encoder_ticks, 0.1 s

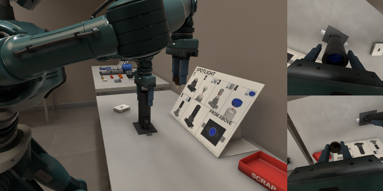R joints 105 36 -88 85 -78 102 -129, 504 -181 292, 0 0 -100, 0 100 0, 34. L joints 85 25 -86 90 -95 92 -103, 483 77 138, 0 0 -100, -21 98 0, 84. Torso joints 388. Base. Camera 209 -683 419, 32 90 -30, 94 -33 0
3247,2456,1048,3014,1157,3210,576,34,3011,2331,1073,3076,968,3096,880,84,388,0,0,2048

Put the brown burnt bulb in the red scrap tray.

3248,2456,1048,3015,1157,3210,576,28,3025,2331,1082,3079,981,3111,883,84,388,0,0,2048
